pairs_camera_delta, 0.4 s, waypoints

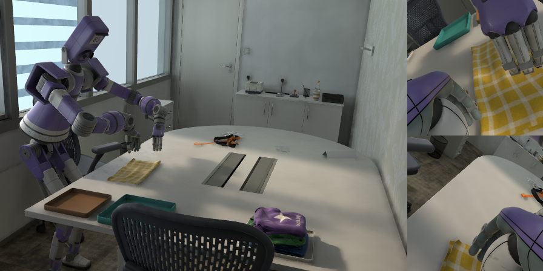R -406 81 2307, -6 97 24, 31 -21 93, 28, tips 15 25 124, 21 68 125, 4 68 125, -13 69 122. L -278 71 2375, -6 96 27, -5 -27 96, 28, tips 15 -25 124, 21 -68 125, 4 -69 125, -13 -69 122. Base. Camera 782, 6 -96 -26

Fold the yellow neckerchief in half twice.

R: position x=+8 y=+8 z=+57 rotation rx=+1.7 ry=-10.0 rz=-3.1 grip=-1 thumb thumb_x=+0 thumb_y=+0 thumb_z=+0 index index_x=+0 index_y=+0 index_z=+0 middle middle_x=+0 middle_y=-1 middle_z=+0 ring ring_x=+0 ring_y=+0 ring_z=+0 | L: position x=-2 y=+24 z=-7 rotation rx=-1.1 ry=+7.5 rz=+1.7 grip=+1 thumb thumb_x=+0 thumb_y=+0 thumb_z=+0 index index_x=+0 index_y=-1 index_z=+0 middle middle_x=+0 middle_y=+0 middle_z=-1 ring ring_x=+0 ring_y=+0 ring_z=+0 | base forward=+0 left=+0 turn_left=+0.0
